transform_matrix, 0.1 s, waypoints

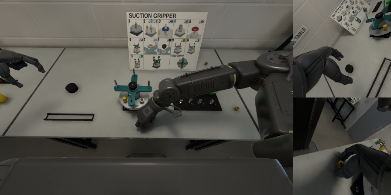R 287 2 13, 0 0 -100, -50 87 0, 33, tips 12 16 104, 20 62 106, 5 62 105, -8 34 56, -18 33 50. L 380 400 222, 0 0 -100, -91 42 0, 64, tips 12 -1 105, 20 -78 105, 5 -78 105, -9 -34 56, -18 -33 50. Base. Head 0 57. Camera 122 2 493, 54 0 -84, 0 -100 0
right matrix: -0.866 -0.501 0.004 0.287 -0.501 0.866 -0.001 0.002 -0.003 -0.003 -1.000 0.013; gripper: 0.033; thumb: 0.012 0.016 0.104; index: 0.020 0.062 0.106; middle: 0.005 0.062 0.105; ring: -0.008 0.034 0.056; little: -0.018 0.033 0.050
left matrix: -0.422 -0.907 -0.001 0.380 -0.907 0.422 -0.001 0.400 0.002 0.001 -1.000 0.222; gripper: 0.064; thumb: 0.012 -0.001 0.105; index: 0.020 -0.078 0.105; middle: 0.005 -0.078 0.105; ring: -0.009 -0.034 0.056; little: -0.018 -0.033 0.050
base: 0.000 0.000 0.000
head: 0.001 0.999

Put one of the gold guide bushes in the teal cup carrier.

right matrix: -0.873 -0.488 -0.001 0.288 -0.488 0.873 -0.001 0.002 0.001 0.000 -1.000 0.013; gripper: 0.024; thumb: 0.012 0.020 0.105; index: 0.020 0.056 0.106; middle: 0.005 0.057 0.105
left matrix: -0.414 -0.910 -0.005 0.380 -0.910 0.414 0.000 0.400 0.003 0.004 -1.000 0.222; gripper: 0.065; index: 0.019 -0.078 0.105; middle: 0.006 -0.078 0.105
base: 0.000 0.000 -0.001
head: -0.007 0.996
